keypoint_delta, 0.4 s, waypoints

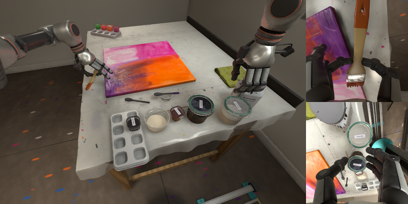R 303 313 366, 0 100 0, 9 0 -100, 44, tips 0 -32 145, 23 30 146, 0 30 146, -23 30 146. L -311 462 595, 20 98 -2, -98 20 9, 16, tips 0 19 129, 23 -79 144, 0 -15 130, -23 -81 144. Base. Camera 516, 0 75 66, 100 0 0

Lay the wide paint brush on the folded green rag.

R499500500501500495500500504t500500500i500500500m500500500r500499500 L520435498514497498484504496t500494498i500501501m500510495r500500500 B500500500
